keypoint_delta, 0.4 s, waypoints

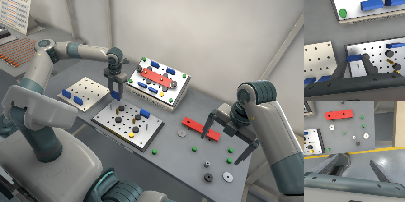R 296 555 343, 1 100 0, 70 0 -72, 128. L -142 763 799, -1 100 0, 85 1 -52, 57. Base. Camera 867, 7 71 71, 100 -9 0

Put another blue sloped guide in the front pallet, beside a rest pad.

R501500499499500501499501501 L574522474493499506510500496 B500500500
